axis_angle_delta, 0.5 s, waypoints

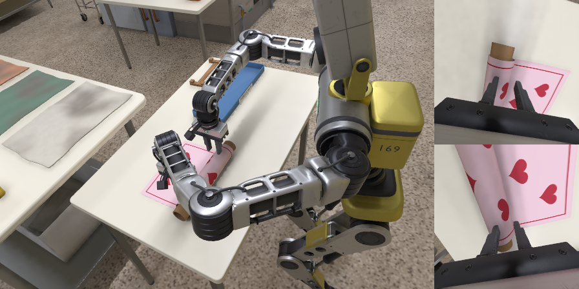R 436 -8 884, 0 -1 -100, 96 -27 0, 30. L 487 177 884, 0 0 -100, 96 -26 0, 34. Base. Camera 137 688 1668, 27 -65 -71, -96 -25 -13

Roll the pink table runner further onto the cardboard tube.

right position: 0.0 0.0 0.0; rotation: 0.95 0.04 0.30 0.3; gripper: 3.0
left position: -0.1 2.5 1.3; rotation: -0.31 -0.95 0.00 4.3; gripper: 6.4
base: -0.1 0.0 0.0
